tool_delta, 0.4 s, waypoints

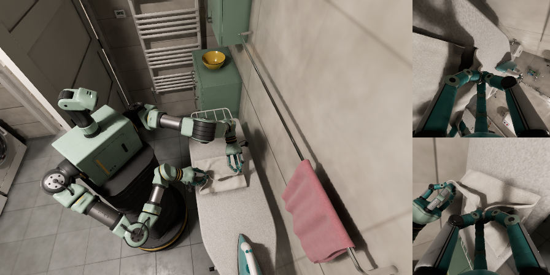R -51 1027 503, 80 58 17, -60 78 19, 5, tips 0 -4 147, 6 11 145, -14 4 145. L 127 1017 541, 21 67 -71, 81 -52 -26, 4, tips 0 7 147, 10 -5 146, -11 -6 144. Camera 2005, -4 80 60, 100 4 0

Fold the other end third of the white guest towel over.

R476514509516493465520t500526481i474477476m528488480 L521484485489490499521t500473481i467518474m525515479
